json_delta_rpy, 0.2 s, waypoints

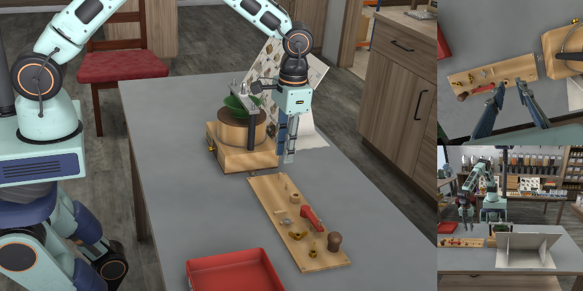R 573 -135 947, -1 1 -100, 0 100 1, 30. Base. Camera 141 -1052 1521, 24 84 -49, 96 -27 2

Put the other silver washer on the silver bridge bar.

{"arm": {"position": {"x": -21.6, "y": -83.9, "z": -48.3}, "rotation": {"roll": -0.5, "pitch": 0.9, "yaw": -0.1}}, "base": {"forward": 0.0, "left": -0.6, "turn_left": 0.0}}
